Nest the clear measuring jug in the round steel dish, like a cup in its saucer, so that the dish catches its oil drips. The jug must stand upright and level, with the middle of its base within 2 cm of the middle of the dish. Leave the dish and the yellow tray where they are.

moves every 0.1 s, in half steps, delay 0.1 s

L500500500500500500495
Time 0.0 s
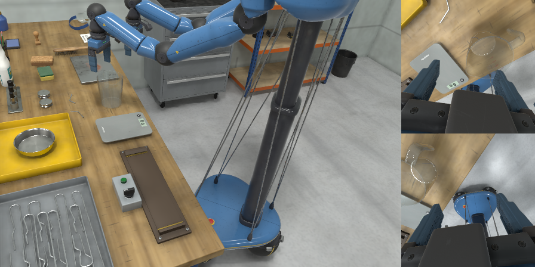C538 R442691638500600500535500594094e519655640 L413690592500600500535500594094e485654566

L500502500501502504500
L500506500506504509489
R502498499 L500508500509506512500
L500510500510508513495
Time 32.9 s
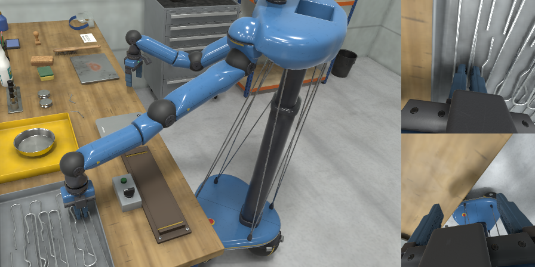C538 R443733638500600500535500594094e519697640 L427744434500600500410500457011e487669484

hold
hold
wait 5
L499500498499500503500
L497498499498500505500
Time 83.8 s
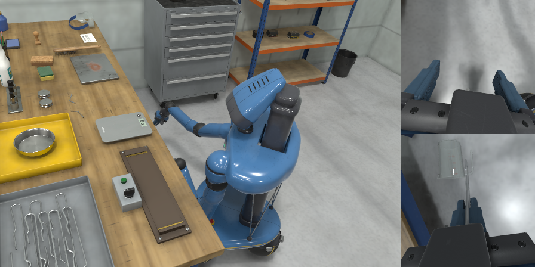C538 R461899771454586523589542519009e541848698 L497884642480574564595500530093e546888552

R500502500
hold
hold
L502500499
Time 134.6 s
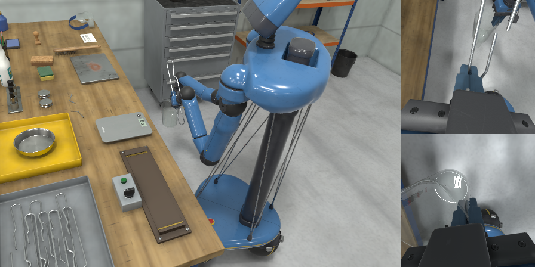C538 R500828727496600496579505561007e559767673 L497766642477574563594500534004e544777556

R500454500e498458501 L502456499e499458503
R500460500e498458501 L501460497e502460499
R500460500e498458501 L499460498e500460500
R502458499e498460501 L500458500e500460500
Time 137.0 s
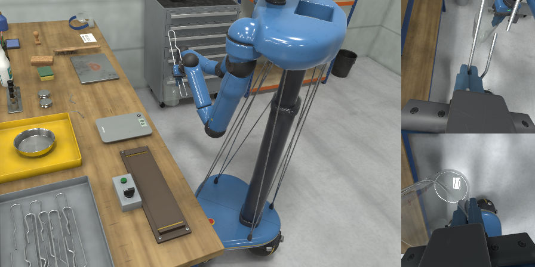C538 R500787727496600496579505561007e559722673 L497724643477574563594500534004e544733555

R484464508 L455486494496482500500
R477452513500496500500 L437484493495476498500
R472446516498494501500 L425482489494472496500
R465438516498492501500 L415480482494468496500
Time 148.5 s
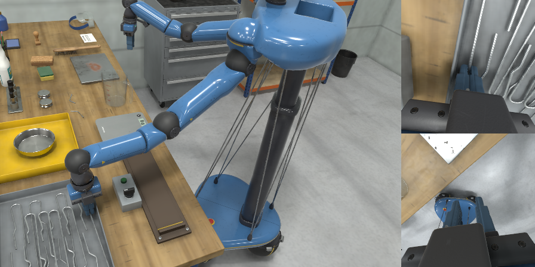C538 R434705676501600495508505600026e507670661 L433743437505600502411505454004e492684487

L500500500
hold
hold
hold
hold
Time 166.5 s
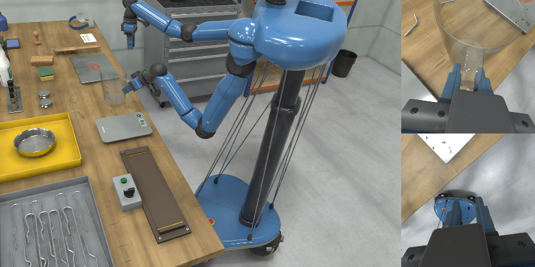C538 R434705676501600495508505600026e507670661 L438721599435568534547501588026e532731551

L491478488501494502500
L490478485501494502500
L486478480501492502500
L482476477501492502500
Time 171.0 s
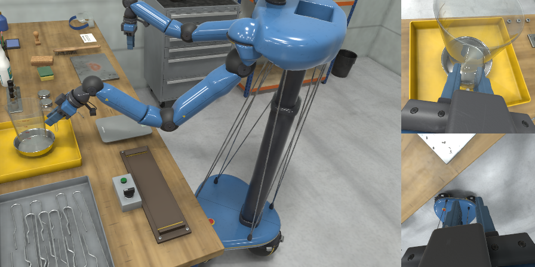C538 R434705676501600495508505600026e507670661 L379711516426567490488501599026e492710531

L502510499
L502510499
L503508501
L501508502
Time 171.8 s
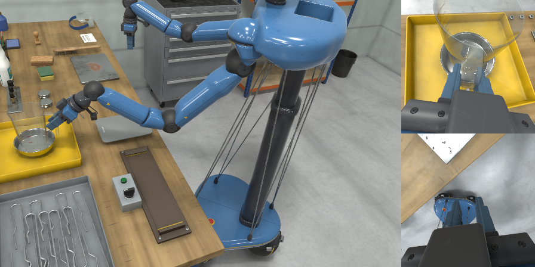C538 R434705676501600495508505600026e507670661 L379716516426567490488502599026e494712532

L502510499
L502508499
L501508502
L501508502
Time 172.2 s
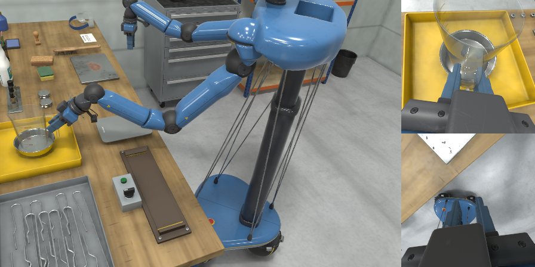C538 R434705676501600495508505600026e507670661 L379719516426567490488501599026e495712532

L500508500
L502508499
L502508499
L502506499
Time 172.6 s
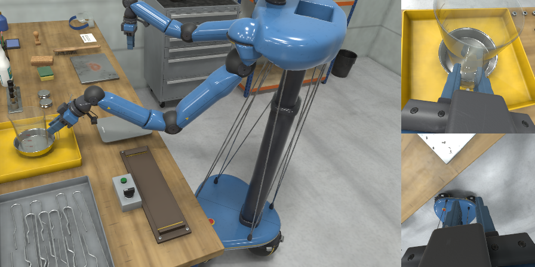C538 R434705676501600495508505600026e507670661 L379721516426566490488501599026e496713532

L503506501
L500498500
hold
hold
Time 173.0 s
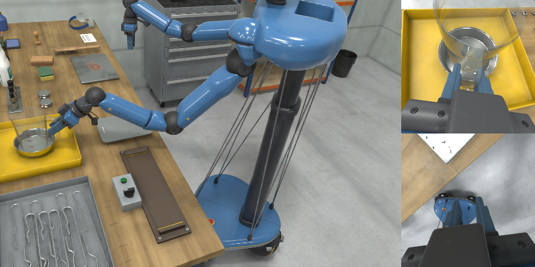C538 R434705676501600495508505600026e507670661 L380722516426566490487501599026e496713532

hold
hold
hold
L503498501
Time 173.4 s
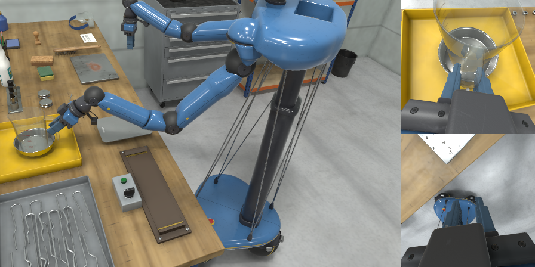C538 R434705676501600495508505600026e507670661 L379722516426566490488501599026e496713532

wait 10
L500500500
hold
hold
hold
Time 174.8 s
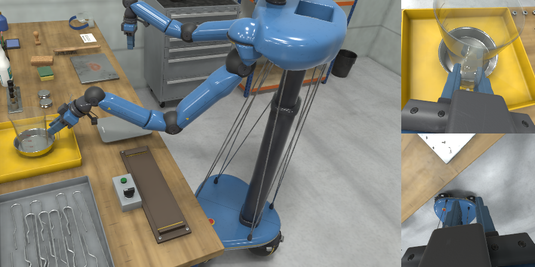C538 R434705676501600495508505600026e507670661 L379722516426566490488501599026e496713532

hold
hold
L502500499500500500521
hold
hold
L500500500
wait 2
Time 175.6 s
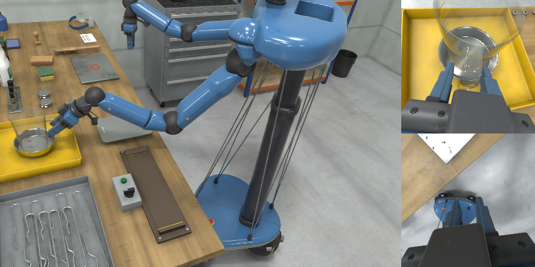C538 R434705676501600495508505600026e507670661 L379722516426566490488501599047e496713532

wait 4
L504496500
L511492500
L520486503
L529480503
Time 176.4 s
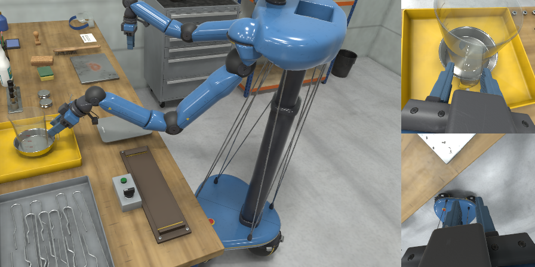C538 R434705676501600495508505600026e507670661 L380721516426566490488501599047e497714532

L538474504
L547468505
L552464507500500500528
L553462509
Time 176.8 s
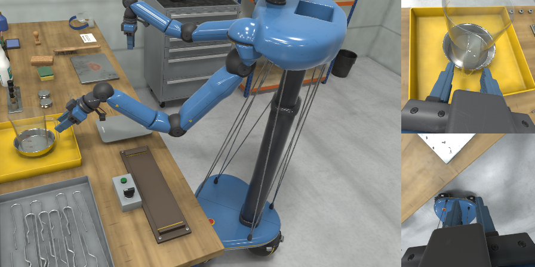C538 R434705676501600495508505600026e507670661 L389715517426566490488501599047e501717532

L550464508
L548468507
L541474505
L529480503
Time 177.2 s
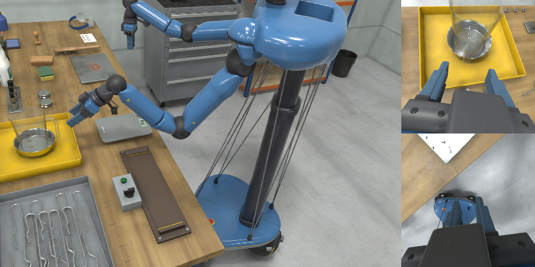C538 R434705676501600495508505600026e507670661 L400708519426566490488501599072e505720533

L518488502
L507494502
hold
hold
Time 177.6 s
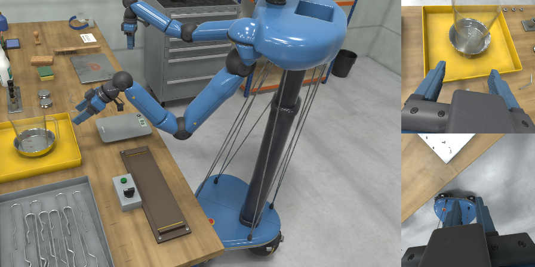C538 R434705676501600495508505600026e507670661 L405705519426566490488501599075e506721533

hold
hold
hold
hold
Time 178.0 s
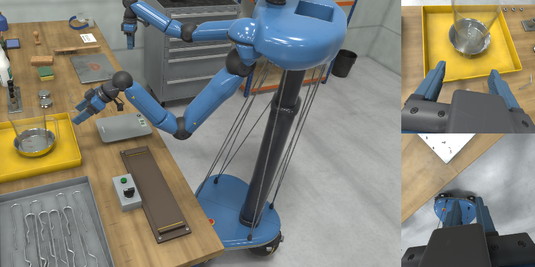C538 R434705676501600495508505600026e507670661 L404705519426566490488501599075e506721533

hold
hold
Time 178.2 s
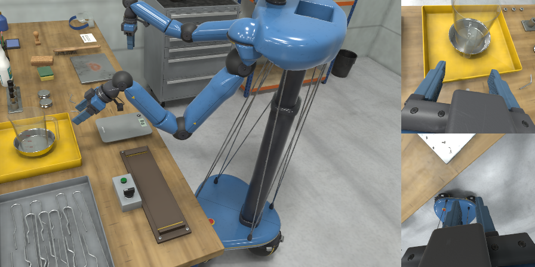C538 R434705676501600495508505600026e507670661 L404705519426566490488501599075e506721533

hold
hold
hold
hold
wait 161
done
